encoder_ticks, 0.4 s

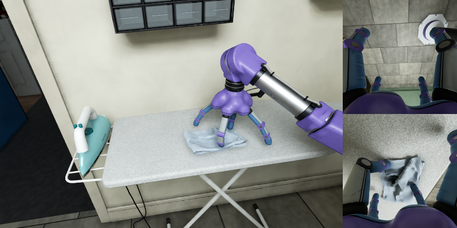R joints 26 14 92 81 -155 -34, 609 -351 901, 5 1 -100, -19 98 0, 90, tips 0 -47 179, 138 0 162, 0 62 179, -121 0 173. L joints -13 129 122 -81 69 -80, 444 406 1080, 0 0 -100, 0 -100 0, 195, tips 0 110 179, 110 0 179, 0 -110 179, -110 0 179. Camera 360 209 1357, 58 -63 -52, -76 -65 -7
2348,2209,3095,2970,285,1661,90,0,-47,179,138,0,162,0,62,179,-121,0,173,1903,3516,3437,1124,2838,1134,195,0,110,179,110,0,179,0,-110,179,-110,0,179

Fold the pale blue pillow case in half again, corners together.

2344,2207,3094,2953,300,1648,90,0,-47,179,138,0,161,0,62,179,-121,0,173,1902,3516,3437,1125,2838,1134,195,0,110,179,110,0,179,0,-110,179,-110,0,179
